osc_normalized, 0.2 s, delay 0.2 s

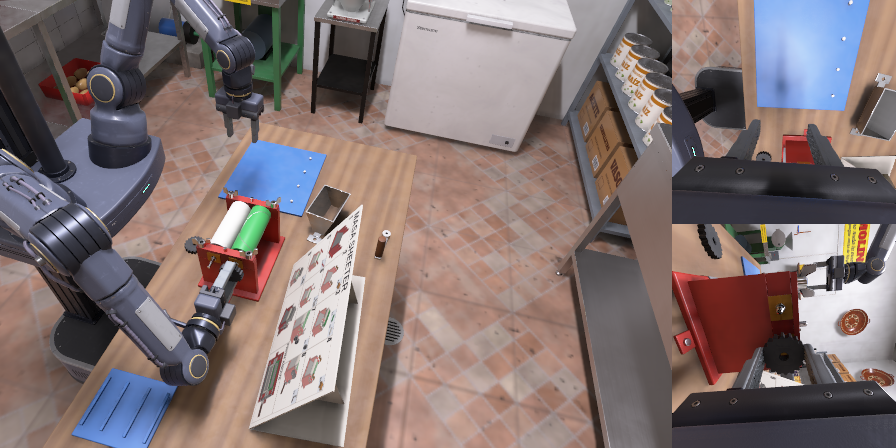R 525 -147 114, -4 100 0, 0 0 100, 49. L 400 217 215, 0 0 -100, 100 0 0, 60. Base. Camera 847 -660 933, -13 67 -73, 96 27 8

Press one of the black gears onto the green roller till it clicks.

[-0.001, 0.010, -0.001, 0.003, -0.005, 0.007, 0.28, 0.000, 0.000, 0.000, 0.000, 0.000, 0.000, -0.09, 0.000, 0.000, 0.000]
